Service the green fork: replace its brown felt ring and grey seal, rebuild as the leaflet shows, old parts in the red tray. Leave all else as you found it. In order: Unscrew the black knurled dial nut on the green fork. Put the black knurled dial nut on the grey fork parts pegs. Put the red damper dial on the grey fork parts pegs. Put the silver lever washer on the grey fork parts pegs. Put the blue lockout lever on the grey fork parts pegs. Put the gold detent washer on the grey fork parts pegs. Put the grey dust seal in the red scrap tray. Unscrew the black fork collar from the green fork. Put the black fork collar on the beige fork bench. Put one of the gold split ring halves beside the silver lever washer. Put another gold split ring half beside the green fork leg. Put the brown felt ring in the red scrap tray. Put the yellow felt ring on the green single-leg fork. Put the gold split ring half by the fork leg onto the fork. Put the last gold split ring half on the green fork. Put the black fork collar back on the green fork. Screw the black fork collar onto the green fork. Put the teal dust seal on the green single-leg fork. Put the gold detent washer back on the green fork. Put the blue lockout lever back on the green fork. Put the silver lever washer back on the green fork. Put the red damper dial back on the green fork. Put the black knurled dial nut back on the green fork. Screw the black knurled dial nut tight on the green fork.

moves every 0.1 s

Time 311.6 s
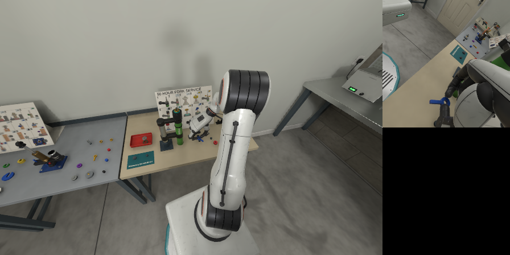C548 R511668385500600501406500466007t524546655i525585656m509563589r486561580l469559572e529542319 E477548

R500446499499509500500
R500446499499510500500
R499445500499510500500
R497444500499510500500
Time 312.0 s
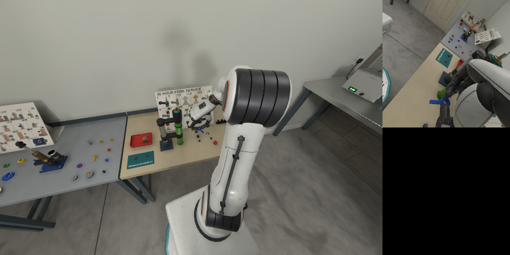C548 R511644385500600501402500480007t524546655i525585656m509563589r486561580l469559572e527536304 E477548

R495445501499511500500
R492446501499511500500
R487447502499511500500
R483448503499511500500
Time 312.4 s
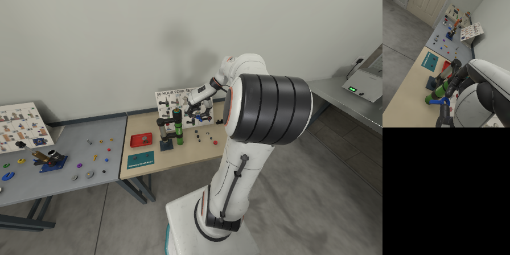C548 R507621386500600500400500497007t524546655i525585656m509563589r486561580l469559572e525533293 E477548

R477450504500510501500
R473454505500509501500
R467464506500509500500
R461476507500508500500
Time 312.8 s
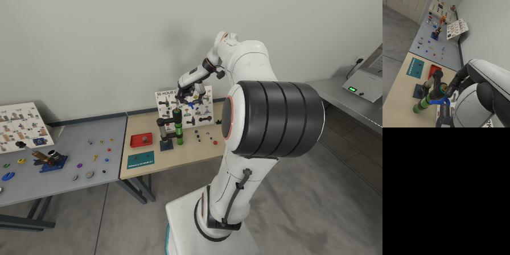C548 R495601389501600500401501511007t524546655i525585656m509563589r486561580l469559572e524533287 E477548

R458491508501507501500
R460505508501506501500
R473515505
R488518502501502502500
